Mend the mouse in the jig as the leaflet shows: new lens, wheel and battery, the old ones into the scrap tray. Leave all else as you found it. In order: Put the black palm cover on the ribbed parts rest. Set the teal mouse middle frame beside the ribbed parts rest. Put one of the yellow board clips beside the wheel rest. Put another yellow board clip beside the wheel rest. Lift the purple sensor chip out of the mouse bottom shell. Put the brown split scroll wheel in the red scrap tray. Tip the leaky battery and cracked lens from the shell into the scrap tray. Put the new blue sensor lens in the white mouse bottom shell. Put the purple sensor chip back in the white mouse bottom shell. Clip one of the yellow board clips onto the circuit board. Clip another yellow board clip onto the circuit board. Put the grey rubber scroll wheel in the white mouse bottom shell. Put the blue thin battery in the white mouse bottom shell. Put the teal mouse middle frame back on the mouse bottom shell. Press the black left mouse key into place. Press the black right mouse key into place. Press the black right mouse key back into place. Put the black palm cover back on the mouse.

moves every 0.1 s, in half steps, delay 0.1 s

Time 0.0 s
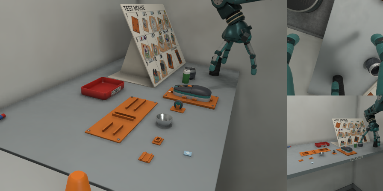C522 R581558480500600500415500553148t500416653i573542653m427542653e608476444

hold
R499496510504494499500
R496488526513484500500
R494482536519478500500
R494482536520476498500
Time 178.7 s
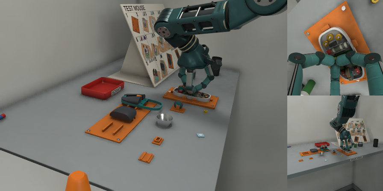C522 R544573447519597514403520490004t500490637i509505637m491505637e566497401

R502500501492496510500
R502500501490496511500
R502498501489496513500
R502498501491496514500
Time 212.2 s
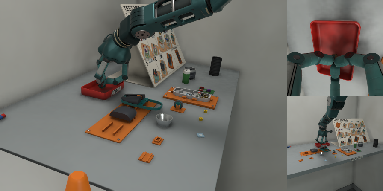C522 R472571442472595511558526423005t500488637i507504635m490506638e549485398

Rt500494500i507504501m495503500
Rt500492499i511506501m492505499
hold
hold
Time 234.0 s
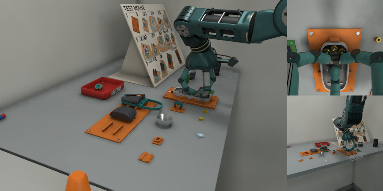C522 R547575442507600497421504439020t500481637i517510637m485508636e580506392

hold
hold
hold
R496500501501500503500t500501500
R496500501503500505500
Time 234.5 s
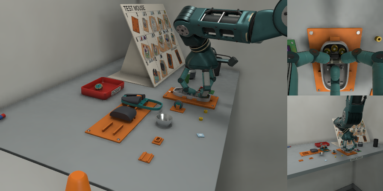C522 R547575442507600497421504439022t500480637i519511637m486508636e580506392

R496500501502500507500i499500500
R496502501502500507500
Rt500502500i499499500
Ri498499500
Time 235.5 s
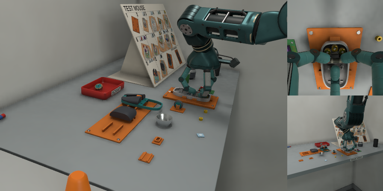C522 R547574442503600499421501439021t500480637i518510637m486508636e582507391

hold
hold
Rt500502499
hold
hold
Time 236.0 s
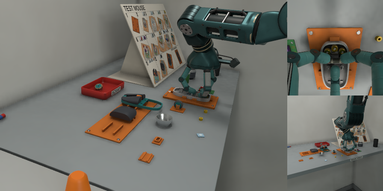C522 R547574442503600498421501439021t500481637i517510637m486508636e582507391

Rt500502499
Rt500504499i497498499m502499500
Rt500506499i495497499m504498500
Rt500505500i495497500
Rt500505500m504498500
Rt500505499i495497499m504497500
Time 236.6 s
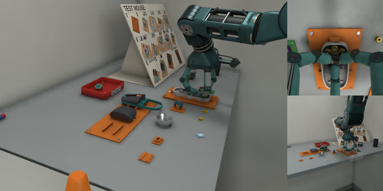C522 R548574442503600498421501439015t500483637i515509637m489507636e582507391

Rt500501499i494497499m504498500
Rt500502498i496498497m502499498
Rt500503497i495497496m504498497
hold
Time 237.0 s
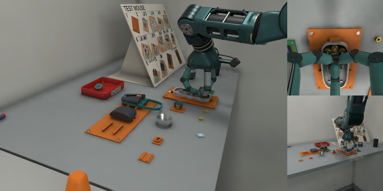C522 R548574442503600498421501439013t500485637i515509638m490506637e582507391

hold
Rt500502499
hold
Ri497498499
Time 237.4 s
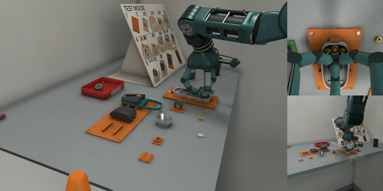C522 R548574442503600498421501439010t500485636i514508636m493504634e582507391

R493502502t500501500i499500500
R495502503t500499500i501500500m499500500
Ri502501500m498501500
R497502503t500497500i503501500m497502500
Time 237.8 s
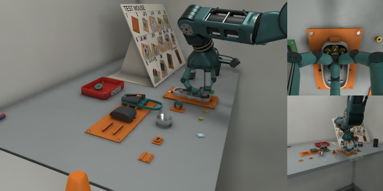C522 R547574442503600498421501439011t500484636i515508636m493504634e582507391

Rt500497500i503502501m497502500
Rt500494501i505503501m493504501
Rt500493501i505503501m492505502
Rt500494501i505503501
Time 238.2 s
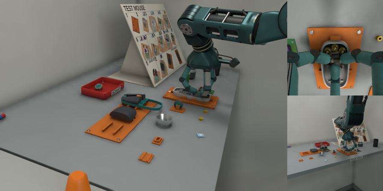C522 R547574442502600499421501439020t500480636i518510636m488507635e582507391

R498500499t500497500m496503501
R498496499t500499501
R498494499
R500492500t500500501
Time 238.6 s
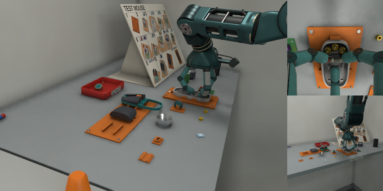C522 R547574442502600499421501439029t500476637i521512637m482510636e582507391

R501492498t500502500i498499500
R501486498499500496500i497498499
R501480498497500491500
R497474501495500490500i498499500
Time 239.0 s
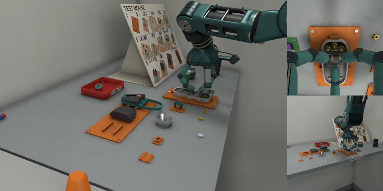C522 R547571442504600498421502439027t500478637i520512636m482510636e582507391

R497474501495500490500
R497476501496500488500
R498478499495500490500
R498486499
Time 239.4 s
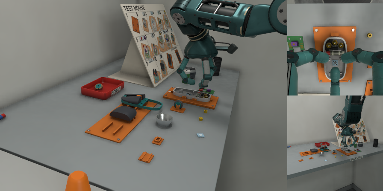C522 R547566442513599495421507439026t500478637i519511637m482510636e578505393

hold
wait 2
Rt500497503i502501503m497502503
Rt500484512i515509513m484509513
Rt500463517i535520518m464521518
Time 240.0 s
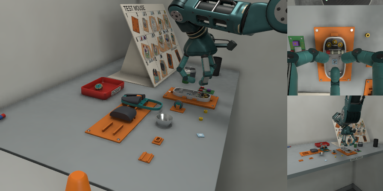C522 R547565442514599494421507439027t500478638i519511637m482511637e577504394

Rt500448512i543525513m457525513
Rt500459504i536521503m464521504
Rt500473498i524514497m477514498
hold
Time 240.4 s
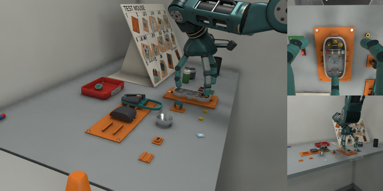C522 R547565442514599494421507439126t500427655i561535655m439535655e577504394

hold
hold
Rt500499499i501501499m499501499
Rt500505502i496498502m504498502
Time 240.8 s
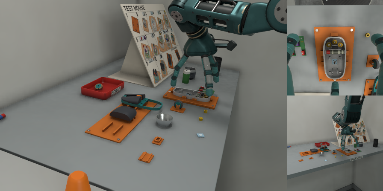C522 R547565442514599494421507439148t500416653i573542652m428542653e577504394

Ri496498502m504498502
Rt500505502
Rt500505502i496498502m504498502
Rt500505501i496498501m504498501
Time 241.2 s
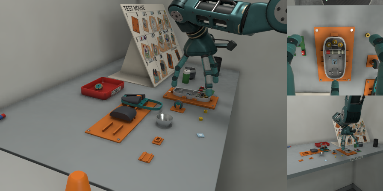C522 R547565442514599494421507439144t500420654i570540654m431540654e577504394

Rt500505501i496498501m504498501
Rt500505501i496498501m504498501
Rt500505501i496498501m504498501
Rt500505501i496498501m504498501
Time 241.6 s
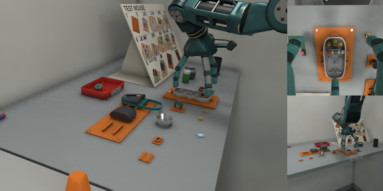C522 R547565442514599494421507439133t500426656i566538655m435538656e577504394

Rt500505501i496498501m504498501
Rt500505501i496498501m504498501
R500500500501500498500t500494496i506504497m492505496
R500500500500498494500t500498495i503502496m496502495
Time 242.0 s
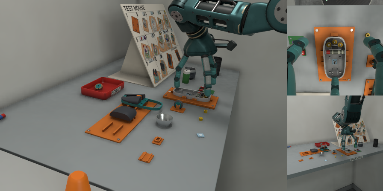C522 R547565442514599494421507439122t500433657i561535656m439535657e577504394

R500500500499498491500t500504496i499499496m500500496
Rt500511498i494497498m506497498
Rt500511499i491495499m509495499
Rt500507500i490494500m510494500
